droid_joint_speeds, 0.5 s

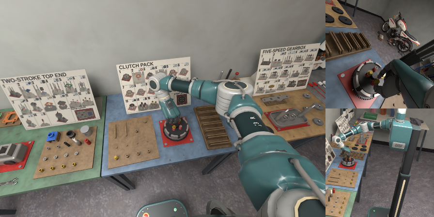R joints 70 24 -93 65 90 -107 -159, 503 -143 904, 0 -1 -100, -92 -39 0, 9, tips 15 29 125, 15 64 125, 6 44 74, -10 40 66, -21 39 60. Torso joints 813. Base. Head -11 53. Camera 128 -17 1526, 59 -11 -80, -19 -98 0

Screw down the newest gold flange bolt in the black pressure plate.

[-0.01, 0.02, 0.03, 0.00, 0.02, 0.02, 0.08, 1.00, 0.000, 0.016, 0.000, 0.002, -0.014, 0.000, 0.000, 0.000, 0.000, 0.000, 0.000, 0.000, 0.000, 0.000, 0.000, 0.000, 0.000, 0.000, 0.000, 0.00, 0.00]
